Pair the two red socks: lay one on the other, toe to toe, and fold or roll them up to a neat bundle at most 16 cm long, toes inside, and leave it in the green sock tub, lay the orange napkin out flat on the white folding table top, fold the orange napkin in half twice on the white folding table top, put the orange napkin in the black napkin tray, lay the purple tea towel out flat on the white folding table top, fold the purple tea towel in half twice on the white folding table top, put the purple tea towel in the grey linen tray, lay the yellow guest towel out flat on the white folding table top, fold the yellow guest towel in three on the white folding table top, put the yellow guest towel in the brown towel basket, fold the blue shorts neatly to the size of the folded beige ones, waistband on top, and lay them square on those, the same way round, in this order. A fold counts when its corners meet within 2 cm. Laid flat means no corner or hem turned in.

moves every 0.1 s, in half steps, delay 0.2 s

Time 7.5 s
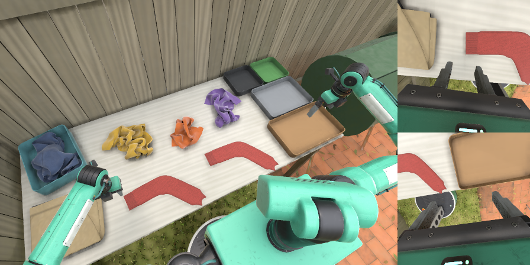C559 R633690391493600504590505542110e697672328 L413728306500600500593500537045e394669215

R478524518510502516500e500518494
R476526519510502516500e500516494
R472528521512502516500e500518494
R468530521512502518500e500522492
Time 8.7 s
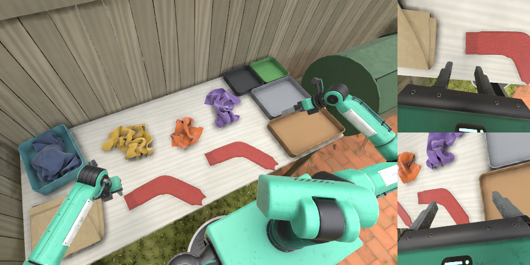C559 R611709405454584529585531543110e697687323 L413728306500600500593500537045e394669215

R428516514517500532500e488542502
R422512510517498534500e486544504
R418504508519498536500e484546506
R414498502519498538500e480546510
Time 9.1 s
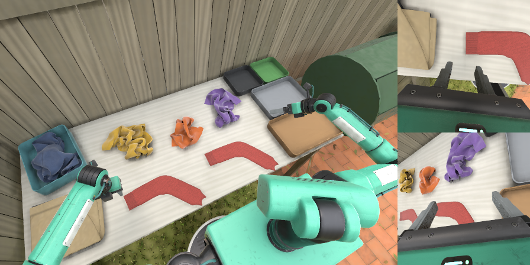C559 R596714409437568537576544548110e695695324 L413728306500600500593500537045e394668215

R410494496517496540500e478546514
R406486490517496540500e474546517
R406478484517496540500e470546519
R404470476519494544500e467546523
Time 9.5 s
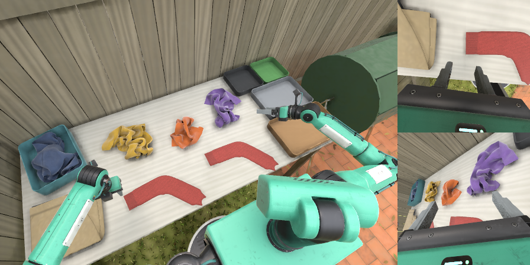C559 R577714410420543543561557556110e691704326 L413728306500600500593500537045e394669215

R405464468519492544500e465544527
R407456460517492546500e461542531
R409442454521492546500e457538535
R415424446535492545500
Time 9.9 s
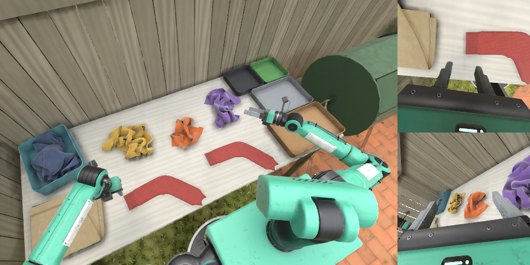C559 R556707405410510542539564566110e684713331 L413728306500600500593500537045e394669215

R427398440557494541500
R451386443575500532500e453520545
R473388447586508522500 L502498498
R487396448588514516500e463516531
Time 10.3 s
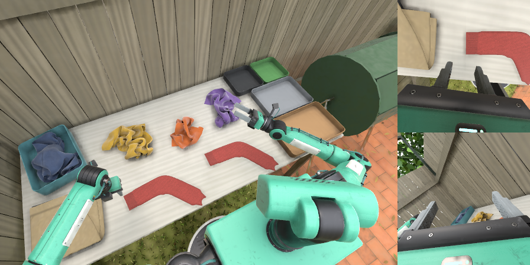C559 R539690395411470534517548586110e674722339 L413728306500600500593500537045e394669215

R495410448586516512500e469510527
R497420446586518510500e469510525
R497430442586520508500e469510525
R495440438586520508500e469508523
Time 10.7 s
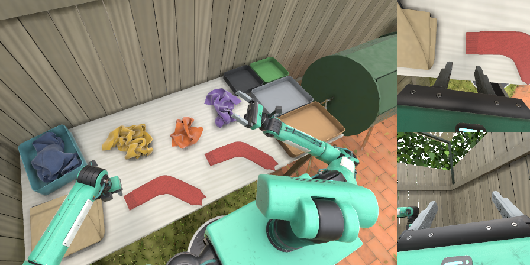C559 R536669384418444514525489596110e666725345 L413728306500600500593500537045e394669215

R495450436584520510500e467508523
R493462436584520510500e467506523
R489472436584520508500e467506525
R485482440582520508500e467504525
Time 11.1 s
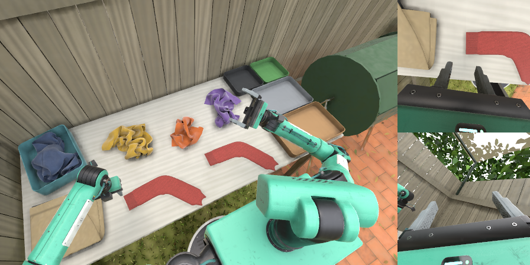C559 R535657371422438489540437567110e660727350 L413728306500600500593500537045e394668215

R483492444582522508500e465504525
R479500448580522506500e465502525
R477506453578520506500e463500527
R473512459578520506500e461498527
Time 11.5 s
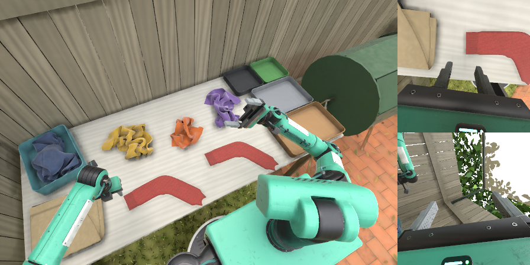C559 R531654358422448466551415512110e653728355 L413728306500600500593500537045e394669215

R467516463578518506500e457496529
R461520463576516506500e451494533
R453528461576512504500e443494535
R441538453578504502500e429490540
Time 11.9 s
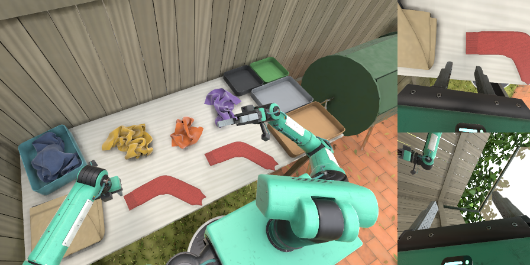C559 R524657350418469453552426458110e645728361 L413728306500600500593500537045e394669215

R431548440576492498500e413484546
R428560428570482492500e401478550
R432568421564474485500e397470548
R442574417556470481500e397464542
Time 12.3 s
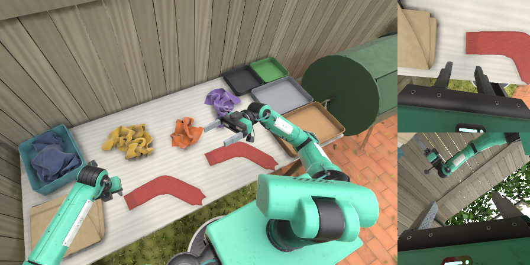C559 R510666339418498442554461425110e630726369 L413728306500600500593500537045e394668215

R454576417552466479500
R464580421553464477500
R473580431551466477500
R481578444551468477500
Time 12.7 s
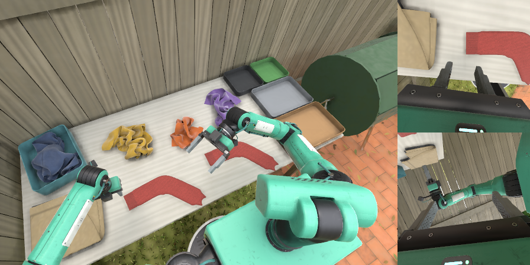C559 R497682322435535432568484428110e608720378 L413728306500600500593500537045e394669215

R489576454550470479500
R495570466548472479500
R501564476546474481500
R502558486544476483500
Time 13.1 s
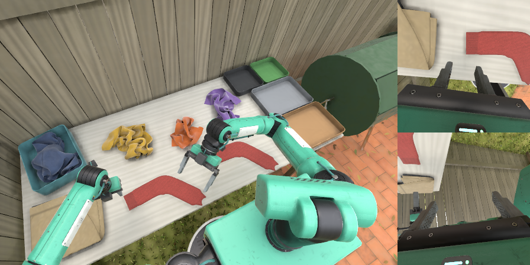C559 R493699310459568439582497442110e589708383 L412728306500600500593500537045e394669215

R504554494544478483500
R506548502542480483500
R508540508538482485500
R508536510536484487500
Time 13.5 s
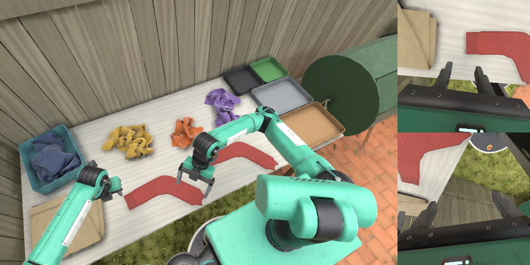C559 R493712308479589459591502458110e574697384 L413728306500600500593500537045e394669215

R508530512532486487500
R508524514528488489500
R508518514524490491500
R506514512522492492500
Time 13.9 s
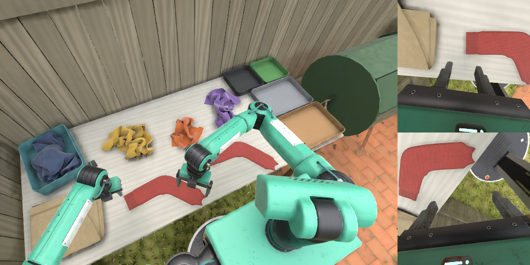C559 R494720311493598482595501469110e565688383 L413728306500600500593500537045e394669215

R506510510518492494500
R504506508514494496500
R504504508510496496500
R504502504506498498500
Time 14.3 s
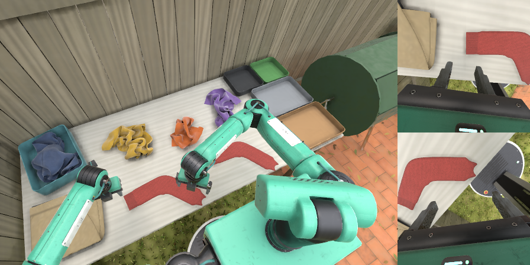C559 R495723313499600496597500475110e560683381 L412728306500600500593500537045e394669215

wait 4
R504498498
hold
R504498498
R504498498
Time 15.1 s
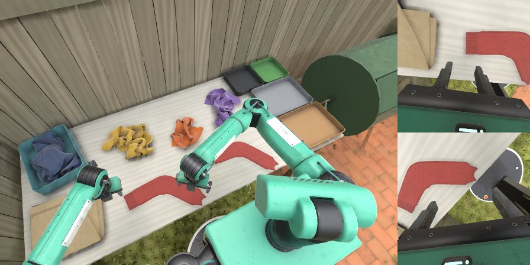C559 R495724314500600500597500476110e558681381 L413728306500600500593500537045e394669215

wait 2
R506526500500504500485 L508522504500496500503
R508556500500508500470 L514548510500492500496
R510570504500510500500 L516558512500490502500
R512568506500510500481 L516558512500490502495
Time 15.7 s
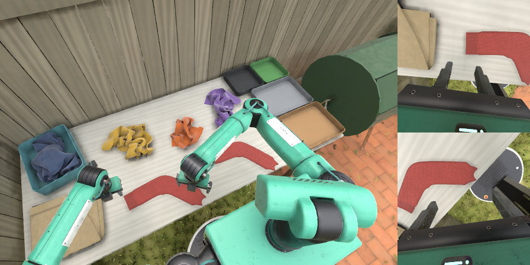C559 R495725314500600500597500475107e559682381 L413730306500600500593500538047e394669215

R512566504500510500500 L516558510500490500500
R510566504500510500485 L518558510502490500500e495510524
R508568504500510500500 L518558510502490500500
R508570504500510500485 L516558514500490500496
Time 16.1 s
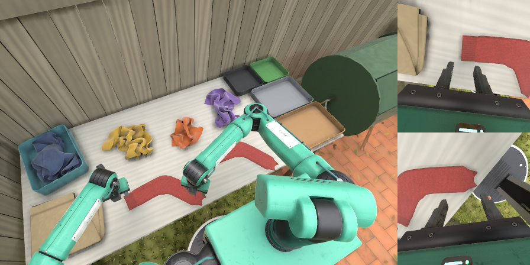C559 R497741315500600500595500468066e562691381 L416743309500600499590500544040e393672221

R508570504500508502500 L516560514500490500500
R506566502500508502500 L516556514500492500500
R504552500 L510546506
R504536500 L504534500502498500500
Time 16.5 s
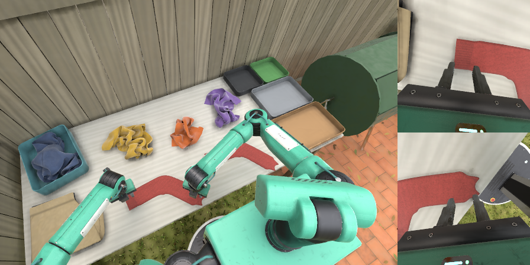C559 R498756316500600500592499462036e566699380 L419756312500600500586500551036e392675227

R504530498 L502528498
R504528498 L502528498
R502520500 L502520500
R502512502 L502510500
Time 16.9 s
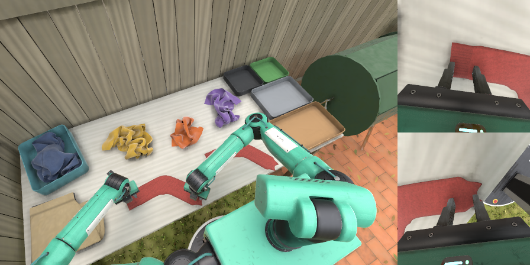C559 R499766316500600500591500460036e567704379 L420765313501600500585500553036e392678230

R502508500 L502506498
R502508498 L502506498
R502508498 L502508498
R502508500 L502508498
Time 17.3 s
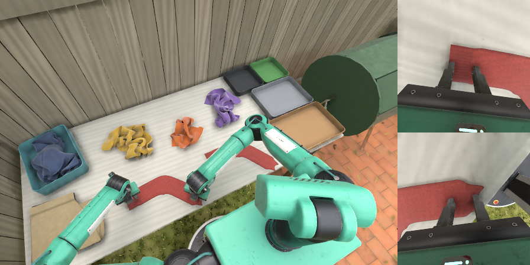C559 R499769317500600500591500459036e568706378 L420769313500600500585499553036e392680231

hold
R502504500
hold
hold
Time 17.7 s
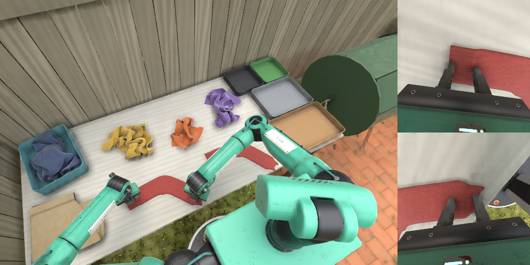C559 R499770317500600500591500460036e568706378 L420770313500600500585500553036e392680231

R500504500500500498495 L504502500498500500494
R498504502500500498490 L508502502498500500490
R498504502 L508502502500500500500
R498504502500500500494 L508502502502500500494
R498504502 L508502502
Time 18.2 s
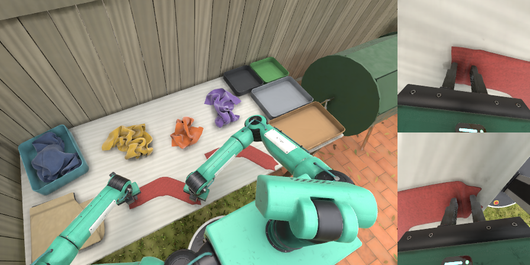C559 R498770317500600500592500460025e567706378 L420770313500600500585500553026e392680232

R498504502500502500495 L508502502500500500494
R496504502 L508502502
R498504502500500500496 L508502502500500500495
R498504502 L508502502
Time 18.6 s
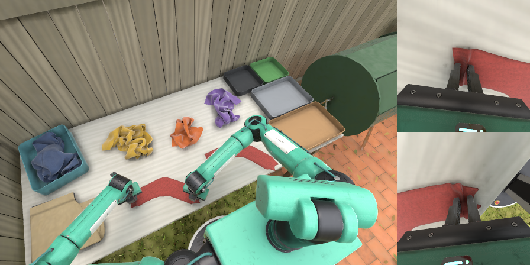C559 R497770317500600500591500459015e567706378 L421770314500600500585500553015e392681232

R498504502500500500497 L508502502500500498497
R496504502 L510502502
R496504502500500500495 L508502502
R496504502 L508502502
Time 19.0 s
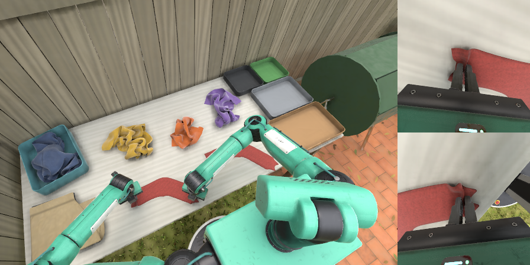C559 R496770318500600500591500459006e567706377 L422770314500600500585500553006e392681233

R498504502 L508502502
R498504502
hold
hold
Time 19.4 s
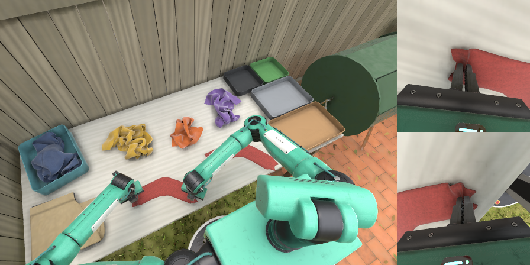C559 R495770318500600500591500459002e566706377 L423770315500600500585500553006e392681234

hold
R502498502 L502494500
R502490502 L502488500
R502484500 L502482500
R502478498 L502476500
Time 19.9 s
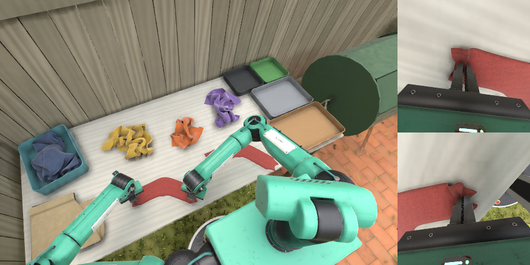C559 R495770318500600500591500459002e566706377 L423770315500600500585500553006e392681234

R500466496 L502464500e498482500
R500454498 L502454500
R502448500 L502448500
R504446500 L504448496
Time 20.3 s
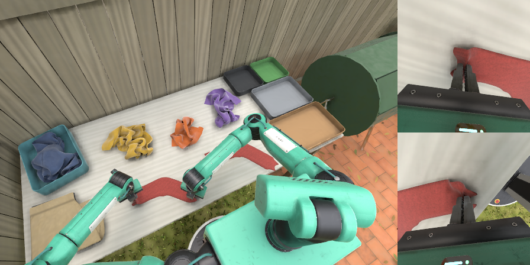C559 R495764318500600500591500459002e566704378 L423764315500600500585499553006e392679233

R504446500 L504446498
R502452500 L502450500
R502472502 L502470500
R502490500
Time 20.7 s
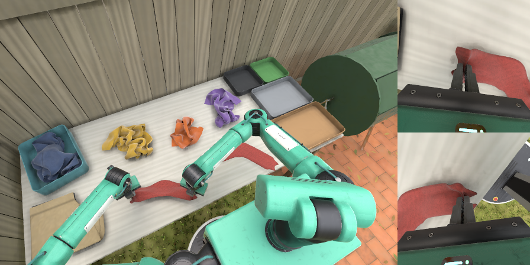C559 R495753318500600500591500459002e565698380 L423753315500600500585499553006e392675230

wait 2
L504498498
hold
L504498500
L504498500
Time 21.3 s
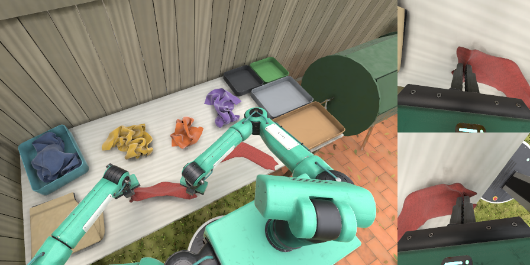C559 R495751318500600500591500459002e564696380 L423751315500600500585499553006e392675230

L504498500
hold
hold
hold
hold
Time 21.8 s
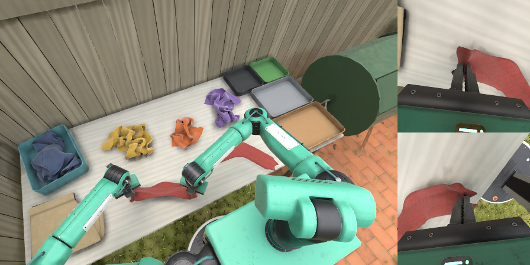C559 R495751318500600500591500459002e564696380 L424751315500600500585500553006e392675230

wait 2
R514486506 L512484506
R524474515 L522472514
R528468519 L530466519
R528468519 L530466519
R526468519 L528468519
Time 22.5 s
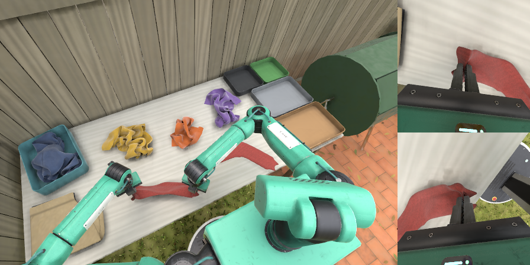C559 R498748320500600500591500459002e567695382 L426747317501600500585499553006e391674232

R530468519 L530470521
R545478525 L545480529500502500500
R563492533500502500500 L561492539
R573500538500504500500 L571496544500502500500e508502582
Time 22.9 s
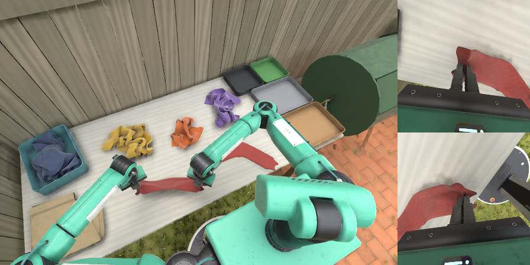C559 R504741325500600500591500459002e573691385 L432741322500600500585500553006e391673238

R571500540 L571496544500504500500e512500584
R567498537500502498500 L569498544
R567498535500504498500 L565502543500502500500
R569498536 L565500543500502500500
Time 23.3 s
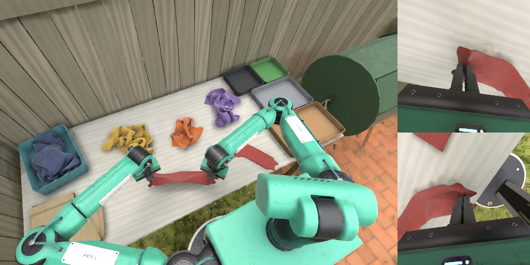C559 R518741333500600500591500458002e589689389 L447741331500600500586500551006e393674254

R569498538500502500500 L567498543500504500500
R569498538500502500500 L569498544
R571496536500502500500 L569498544502502500500
R569498536502504500500 L569496544502502500500e536500577
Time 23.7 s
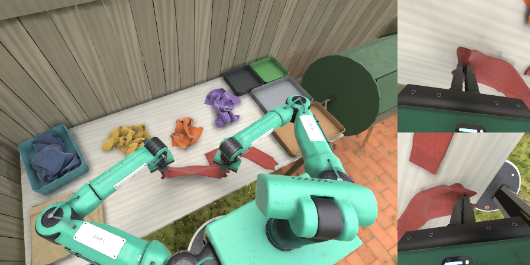C559 R532741341500600500590500456002e608687391 L461741341500600499587500549006e397676271

R567498535 L567496543500504500500
R567500537500502498500 L567496545
R567502539500502498500 L569498544502502500500
R569502540500504500500 L569498542502502500500
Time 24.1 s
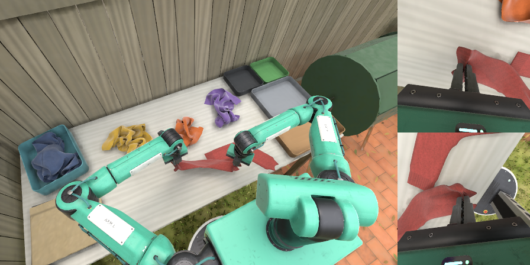C559 R547741349500600500589500454002e629684388 L475741351500600499588500547006e405676287

R567500537 L567500541500504500500
R565500535500504500500 L567500541
R565498535 L567500541502502500500
R565498537 L565500539502504500500
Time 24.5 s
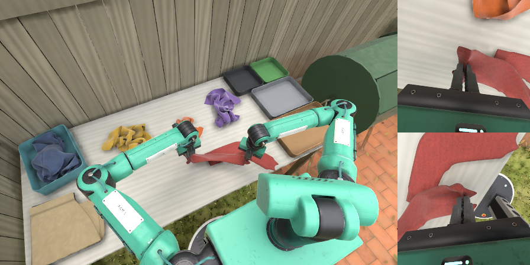C559 R562741358500600500588500452002e649681380 L490741360500600499589500546006e415677302

R565498537502502498500 L565500537
R565498537502504498500 L565498539
R563498535500504500500 L565498541502502498500
R565498533500504500500 L565500541502504498500
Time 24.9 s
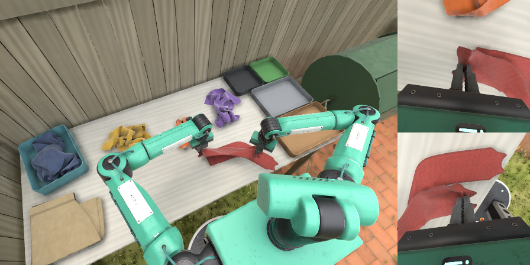C559 R576741366500600500587500451002e666678370 L504741369500600500590501544006e427679314

R567500533 L567500541500504500500
R567500533 L565498541
R561498531500502500500 L561498539502502500500
R538496519 L537498525
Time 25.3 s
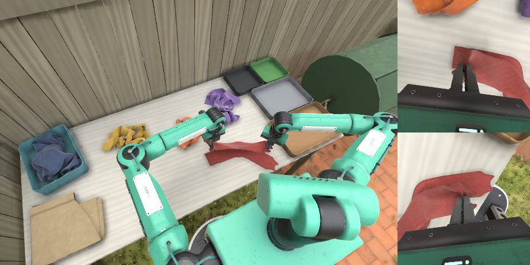C559 R590742374500600500586500449002e679674358 L519741379500600499591500542006e441679323

R512498504
R498498498
hold
hold
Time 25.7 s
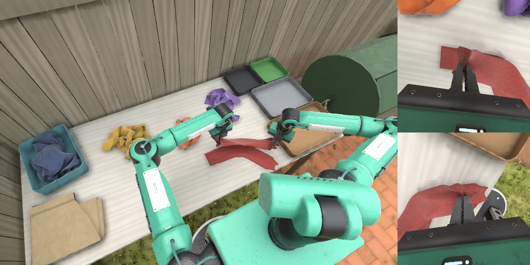C559 R597742378500600500585500448002e685672351 L525741384500600500591500542006e450679328

hold
L498498498
R496498496
L496498496
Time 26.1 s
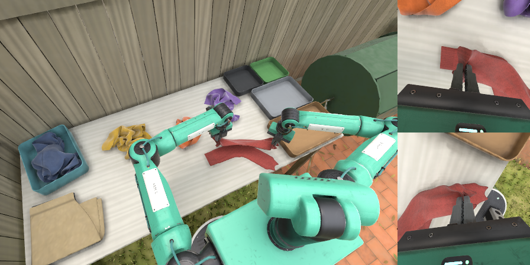C559 R597742378500600500585500448002e685672351 L525741384500600500591500541006e450679328

hold
hold
hold
hold
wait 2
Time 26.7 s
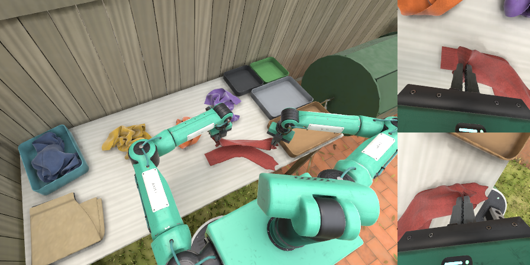C559 R597742378500600500585500448002e685672351 L525741383500600500591500541006e450679328

R502500514 L500502514
R503504532 L501504532
R503508540 L503508540
R501510534 L503510532
R500518508 L500520506
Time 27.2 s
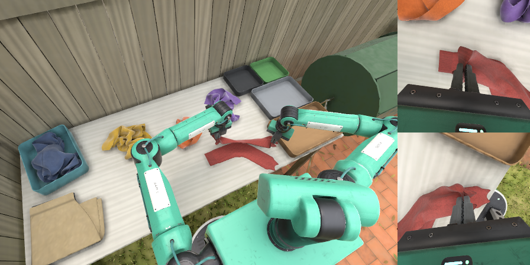C559 R597742382500600499585500448002e684672352 L525742388500600500591500541006e452680329

R498526480 L498528480
R497526460 L497526462
R493524454 L495522454
R493524454 L495524452
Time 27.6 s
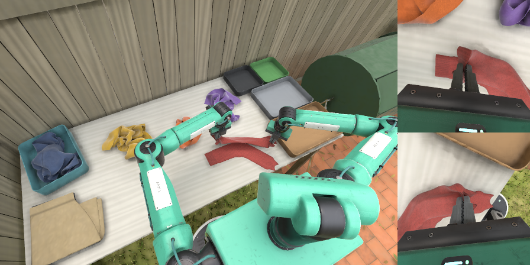C559 R597747383500600500585500448002e683673353 L525747389500600500591500542006e454682329

R495526456 L495526454
R497530460 L495530460
R497534464 L495532464
R497538466e494506508 L497536468
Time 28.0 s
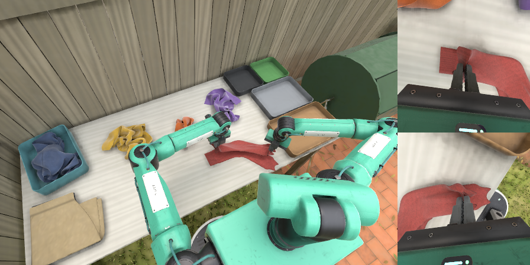C559 R596753374500600500585500448002e683675352 L524753379500600500591500542006e449685327

R497538470 L497538472
R497538476 L499538474
R498536480 L496536480
R500528486 L496532486
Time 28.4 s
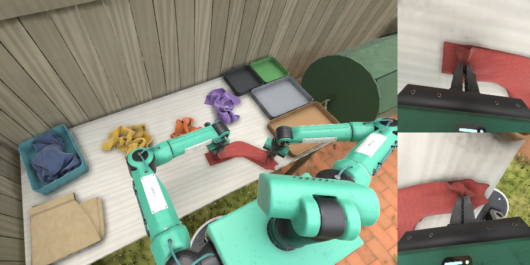C559 R596762367500600500585500448002e683676353 L524761373500600500591500541006e446689324

R500520490 L498524490
R498516494 L498516494
R498512496 L498510498
hold
